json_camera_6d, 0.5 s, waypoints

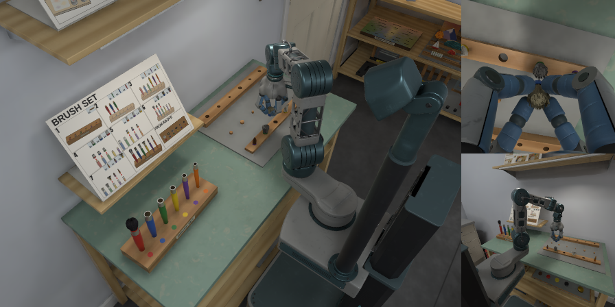R 159 -174 1500, 0 64 76, -93 28 -23, 19, tips 0 -18 156, 19 0 156, 0 20 156, -19 0 156. Base. Camera 1184, 0 -65 -76
{"arm": {"position": [0.159, -0.174, 1.500], "rotation": [0.362, 0.713, -0.601, -0.932, 0.276, -0.235], "gripper": 0.019, "thumb": [0.000, -0.018, 0.156], "index": [0.019, 0.000, 0.156], "middle": [0.000, 0.020, 0.156], "ring": [-0.019, 0.000, 0.156]}, "base": [0.000, 0.000, 0.000]}

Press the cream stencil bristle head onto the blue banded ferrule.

{"arm": {"position": [0.105, -0.133, 1.411], "rotation": [0.646, 0.581, -0.494, -0.763, 0.491, -0.420], "gripper": 0.004, "thumb": [0.000, 0.002, 0.144], "index": [-0.012, 0.000, 0.137], "middle": [-0.001, -0.012, 0.135], "ring": [0.013, 0.001, 0.135]}, "base": [0.000, 0.000, 0.000]}
